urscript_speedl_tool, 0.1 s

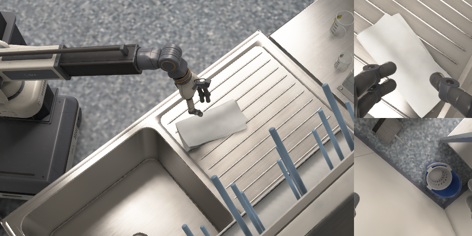R -846 1395 255, 0 100 0, 100 0 -9, 126, tips 0 -75 146, 12 74 147, -12 74 147. L 81 1389 676, 43 87 -23, -31 -10 -94, 40, tips 0 29 146, 12 -28 147, -12 -28 147. Camera 2418, 0 91 41, 100 0 0

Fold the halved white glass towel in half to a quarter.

speedl(in_tool([0.000, 0.000, 0.000, 0.00, 0.00, 0.00]), a=5) # right
rq_move(0) # right
set_thumb([0.000, 0.000, 0.000]) # right
set_index([0.000, 0.000, 0.000]) # right
set_middle([0.000, 0.000, 0.000]) # right
speedl(in_tool([0.037, -0.098, 0.060, 0.08, 0.24, -0.49]), a=5) # left
rq_move(174) # left
set_thumb([0.000, 0.000, 0.000]) # left
set_index([0.000, 0.000, 0.000]) # left
set_middle([0.000, 0.000, 0.000]) # left
